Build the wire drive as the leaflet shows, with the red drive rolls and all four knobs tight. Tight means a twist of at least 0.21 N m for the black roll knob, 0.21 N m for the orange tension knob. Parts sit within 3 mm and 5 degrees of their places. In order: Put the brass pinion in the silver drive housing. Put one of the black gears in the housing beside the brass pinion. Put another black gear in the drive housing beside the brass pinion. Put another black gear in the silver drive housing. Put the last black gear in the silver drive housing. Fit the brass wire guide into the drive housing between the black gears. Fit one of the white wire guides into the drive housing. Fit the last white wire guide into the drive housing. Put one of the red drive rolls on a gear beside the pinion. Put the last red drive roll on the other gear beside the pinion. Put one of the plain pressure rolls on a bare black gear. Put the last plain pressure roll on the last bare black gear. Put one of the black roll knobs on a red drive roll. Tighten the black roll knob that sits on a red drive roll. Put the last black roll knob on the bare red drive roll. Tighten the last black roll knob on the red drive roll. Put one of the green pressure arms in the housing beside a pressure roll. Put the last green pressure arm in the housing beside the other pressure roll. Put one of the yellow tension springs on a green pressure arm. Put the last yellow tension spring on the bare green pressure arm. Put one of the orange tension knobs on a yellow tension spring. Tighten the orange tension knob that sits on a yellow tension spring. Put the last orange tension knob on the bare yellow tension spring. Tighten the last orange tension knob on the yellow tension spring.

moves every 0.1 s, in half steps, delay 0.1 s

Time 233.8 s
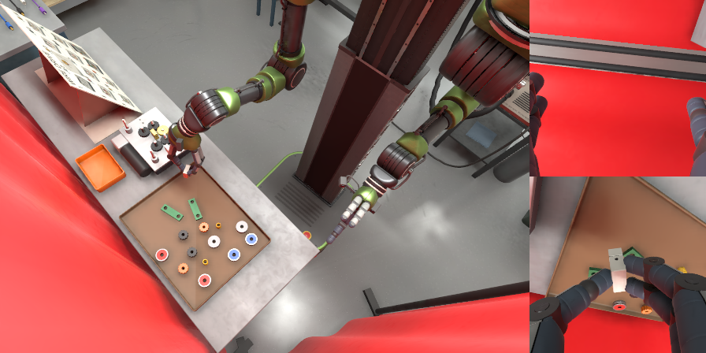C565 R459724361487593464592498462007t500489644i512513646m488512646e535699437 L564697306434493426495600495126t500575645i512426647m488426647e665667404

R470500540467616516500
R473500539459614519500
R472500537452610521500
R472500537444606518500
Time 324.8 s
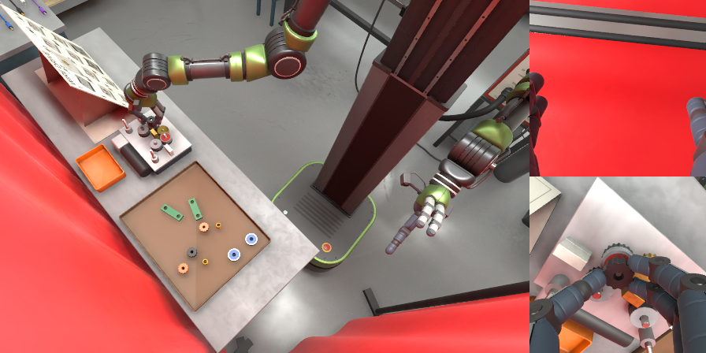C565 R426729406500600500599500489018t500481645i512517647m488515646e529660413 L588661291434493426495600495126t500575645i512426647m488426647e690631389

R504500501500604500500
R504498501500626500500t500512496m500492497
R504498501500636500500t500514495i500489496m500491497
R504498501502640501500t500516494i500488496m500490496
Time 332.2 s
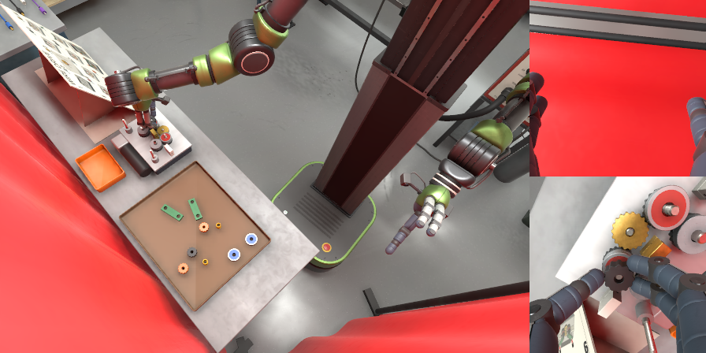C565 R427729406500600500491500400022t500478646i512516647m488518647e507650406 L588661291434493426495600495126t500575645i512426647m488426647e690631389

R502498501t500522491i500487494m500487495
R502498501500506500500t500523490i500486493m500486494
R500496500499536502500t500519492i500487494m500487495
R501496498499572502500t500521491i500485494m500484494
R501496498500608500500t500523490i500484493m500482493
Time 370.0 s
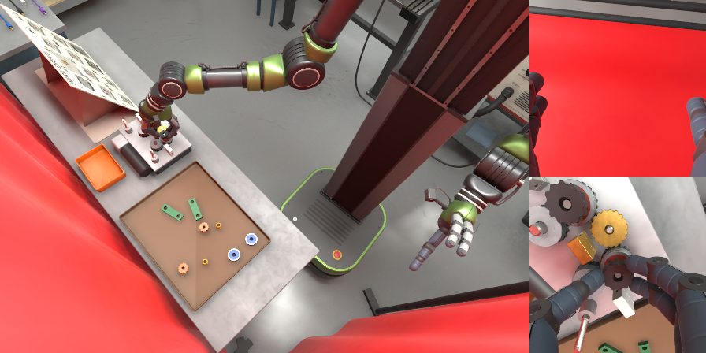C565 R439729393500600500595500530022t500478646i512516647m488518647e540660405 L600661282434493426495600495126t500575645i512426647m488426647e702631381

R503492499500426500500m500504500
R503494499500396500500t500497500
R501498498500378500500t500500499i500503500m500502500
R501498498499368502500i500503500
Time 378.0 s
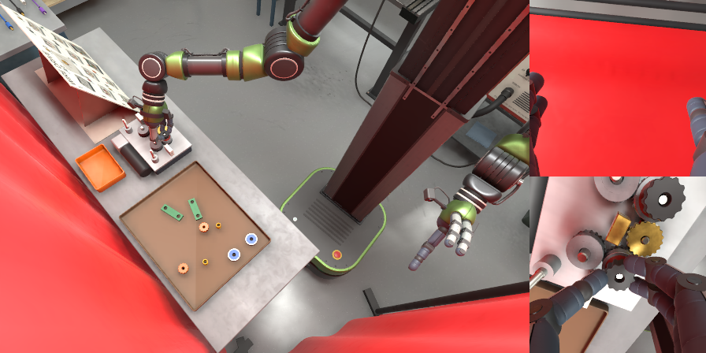C565 R438730393500600500534500594016t500482644i512514646m488516647e529656408 L600661283434493426495600495126t500575645i512426647m488426647e702630381

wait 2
R510496497
hold
Rt500518492i500484493m500482492
Rt500506498i500495498m500494498
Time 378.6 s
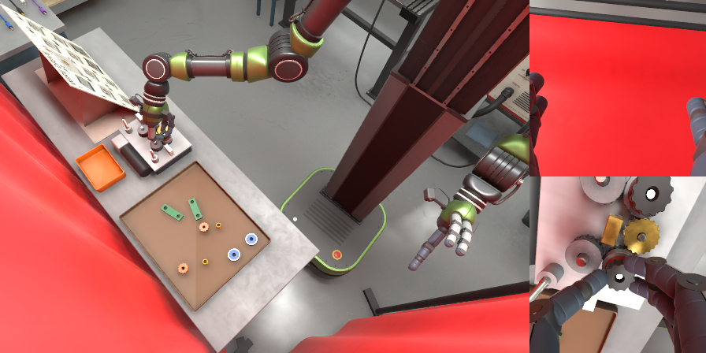C565 R438729393500600500540500591017t500481645i512514646m488517647e531657408 L600661283434493426495600495126t500575645i512426647m488426647e702631381

Rt500499500i500501500m500501500
Rt500498500i500502500m500502500
Rt500497500i500503500m500503500
Rt500496500i500504500m500503500
Rt500495500i500507499m500505499
Rt500498500i500505499m500504499
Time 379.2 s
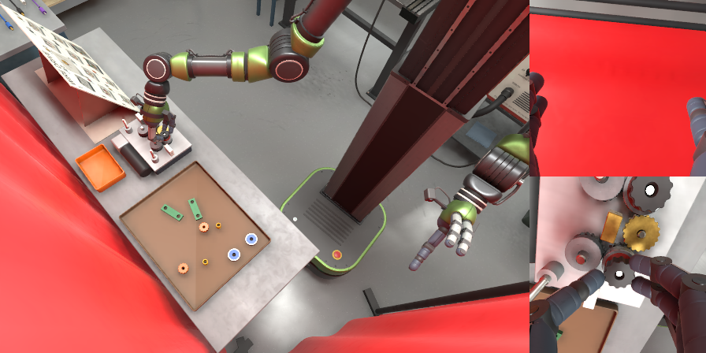C565 R439729392500600499541501591026t500478645i512520647m488521647e531657407 L600661283434493426495600495126t500575645i512426647m488426647e702631381

Ri500505499
R499498502i500501500m500501500
hold
Rt500500501
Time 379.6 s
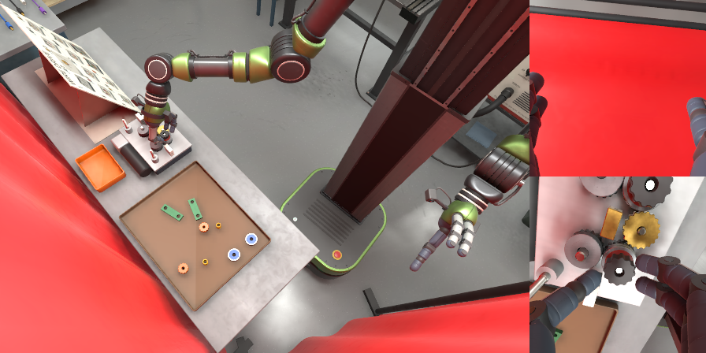C565 R439729392500600500541500591031t500476645i512524646m488524646e532657407 L600661282434493426495600495126t500575645i512426647m488426647e702631380

hold
hold
hold
R502486501
R502472501
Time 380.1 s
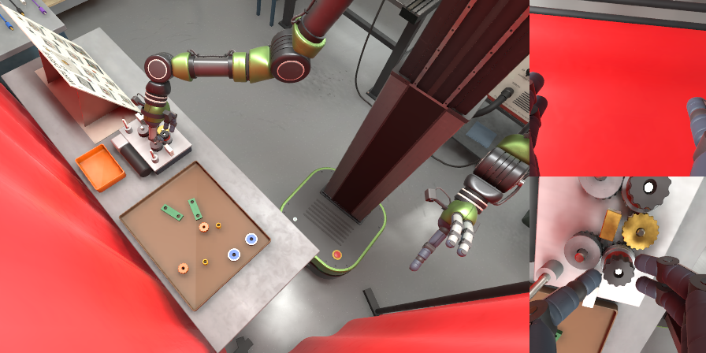C565 R439729392500600500541500591031t500476646i512524646m488524646e532657408 L600661282434493426495600495126t500575645i512426647m488426647e702631381

R502452501
R503442499
R503442499
R503452499
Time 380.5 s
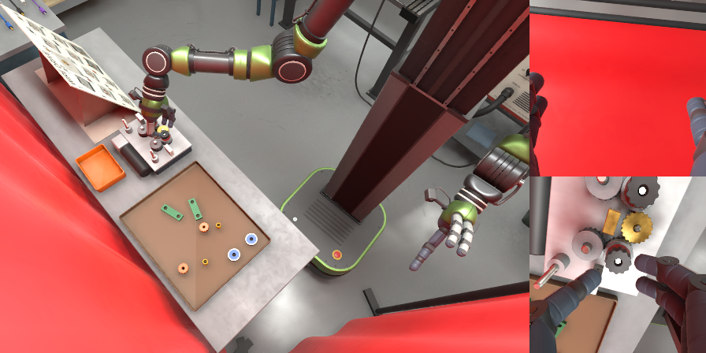C565 R439720393499600500541501591031t500476646i512524646m488524646e533658408 L600661282434493426495600495126t500575645i512426647m488426647e702631381

R503470499
hold
hold
hold
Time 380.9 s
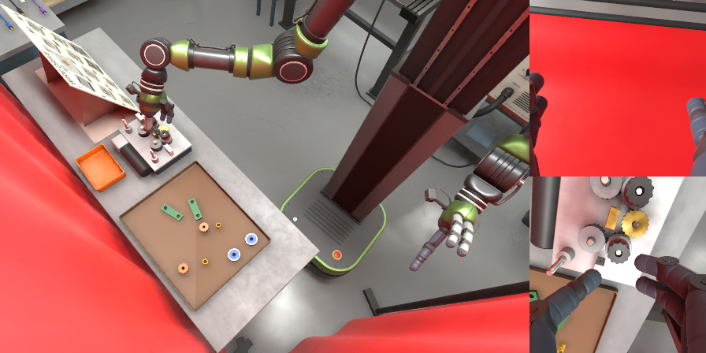C565 R439717392500600500541500591031t500476646i512524646m488524646e533658407 L600661282434493426495600495126t500575645i512426647m488426647e702631381

hold
R502498501 L502502501
Re498508499 L503508499e500508500
Re498514499 L503514499e499516502
Re498524499 L503522499e499524504
R500496500e498528499 L502526501e500528500
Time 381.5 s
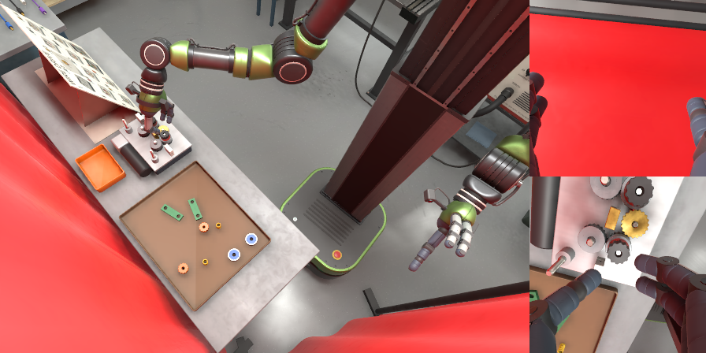C565 R439717392500600500541500591031t500476646i512524646m488524646e533660408 L600663282434493426495600495126t500575645i512426647m488426647e702633381

Re498534499 L502532501e500534500
Re498538499 L502538501e500538500
Re496542499 L503542499e500544500
Re496546501 L503546499e500548500
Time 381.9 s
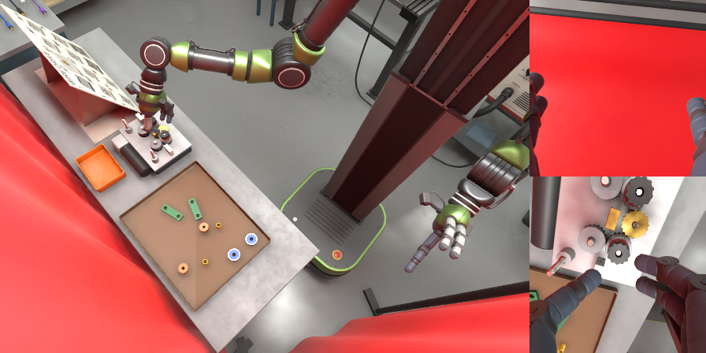C565 R439716392500600500541500591031t500476646i512524646m488524646e533666408 L600669282433493426495600495126t500575645i512426647m488426647e702639380

Re494548500 L503550499e500550500
Re494548500 L502552501e500552500
Re492548499 L502554501e500552500
Re490548498 L502554501e500552500
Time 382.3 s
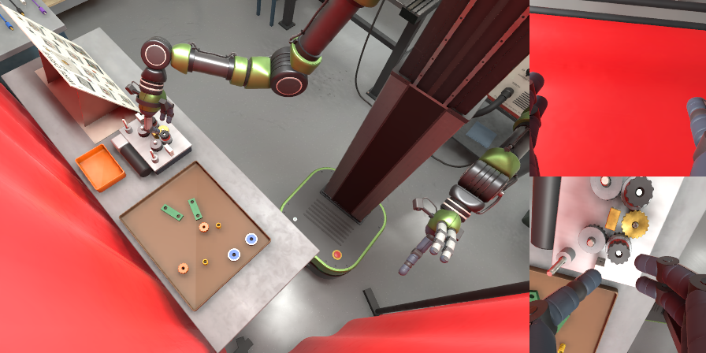C565 R439716392500600500541500591031t500476646i512524646m488524646e532674408 L600677282434493426495600495126t500575645i512426647m488426647e702648380

Re489548500 L502554501e500552500
Re487548500 L502552501e500552500
Re487548500 L502550501e500552500
Re485548499 L503546499e502552501
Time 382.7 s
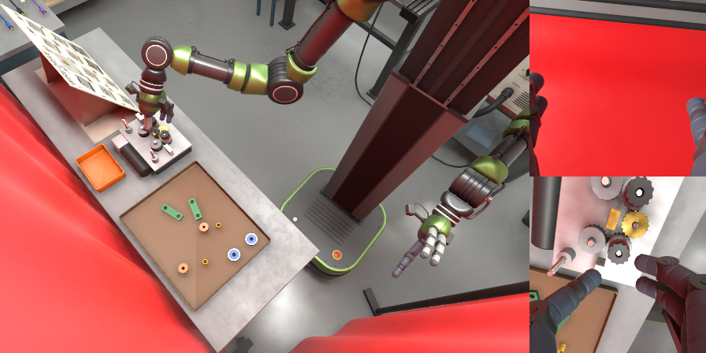C565 R439716392499600500541501591031t500476646i512524646m488524646e530683408 L600687282433493426495600495126t500575645i512426647m488426647e702657380

R503500499e487542500 L503542499e500546500
Re487536500 L503538499e500540500
Re489528500 L502534501e500532500
Re489524500 L502528501e500528500
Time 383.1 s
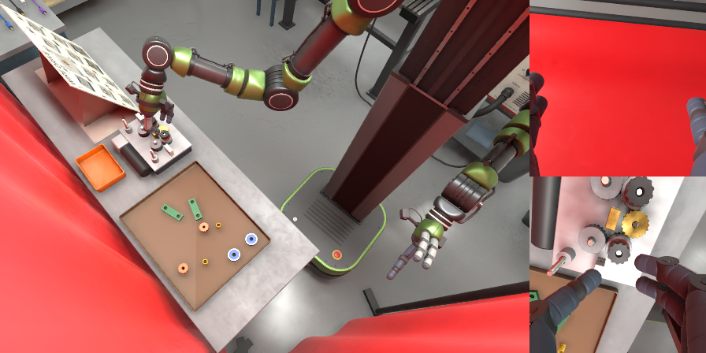C565 R439716392499600500541500591031t500476646i512524646m488524646e528689408 L600694282434493426495600495126t500575645i512426647m488426647e702664380

R502500501 L502522501e500522500
L502514501e500514500
hold
hold
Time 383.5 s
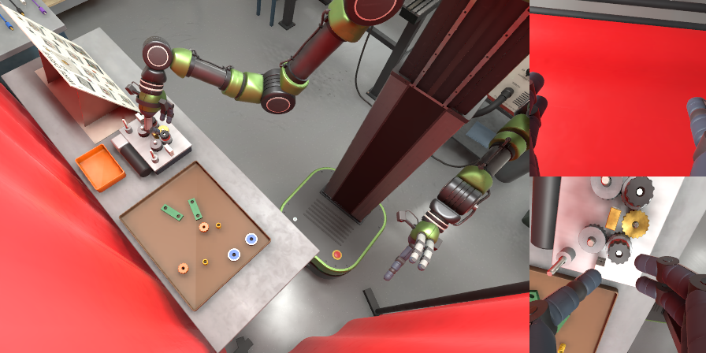C565 R439717392500600500541500591031t500476646i512524646m488524646e527692408 L600698282433493426495600495126t500575645i512426647m488426647e702667380

hold
R503480491
R507466475502502501500
R513478441502504501500 L503500499
R519508407500506500500
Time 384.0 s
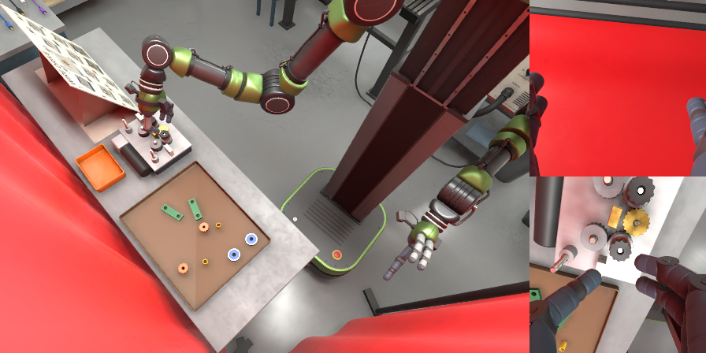C565 R440713390499600500542500591031t500476646i512524646m488524646e527692406 L600698283433493426495600495126t500575645i512426647m488426647e702667380

R523532383500506500500
R524542377500508500500
R524546377500508500500
R524546377500508500500
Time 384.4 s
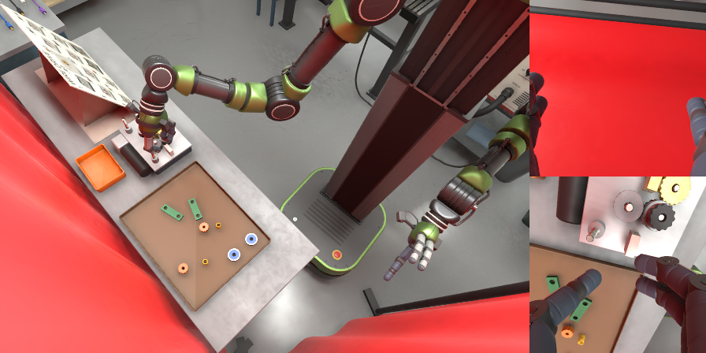C565 R443718371500600501545499589031t500476646i512524646m488524646e531693400 L600698282434493426495600495126t500575645i512426647m488426647e702667380

R524544377498508499500
R524544377497508501500
R523544379497508501500
R523544383499506502500
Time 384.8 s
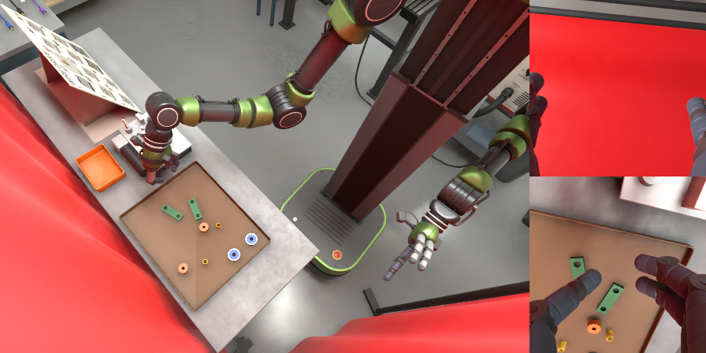C565 R447726349500600500550499587031t500476646i512524646m488524646e533693394 L600698282434493426495600495126t500575645i512426647m488426647e702667380

R518544409499506502500
R512542438
R506530470
hold
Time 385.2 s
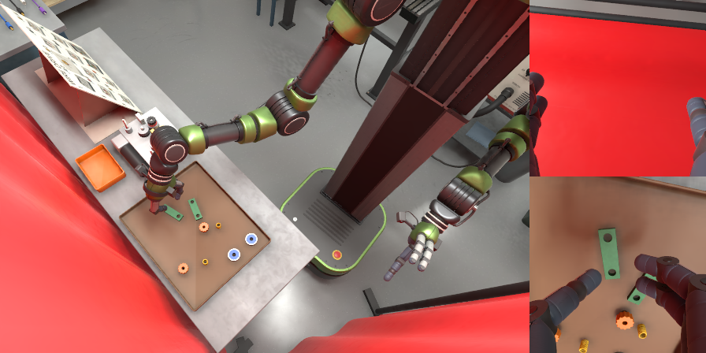C565 R449734334500600501552499585031t500476646i512524646m488524646e533693389 L600698282434493426495600495126t500575645i512426647m488426647e702667380

R503502499
hold
hold
R499518502
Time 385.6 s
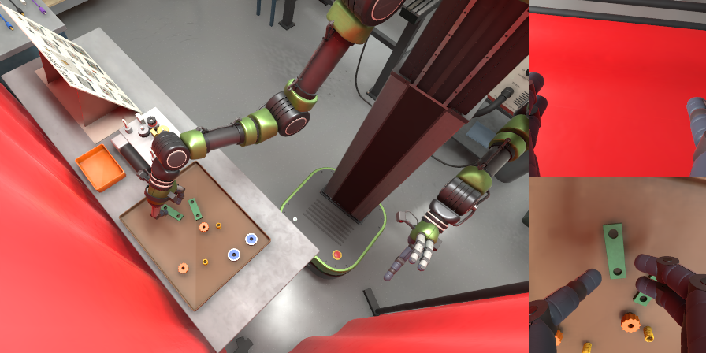C565 R449735333500600500552500585031t500476646i512524646m488524646e534693389 L600698282434493426495600495126t500575645i512426647m488426647e702667380

R496536501
R495552502
R496554501
R499546502
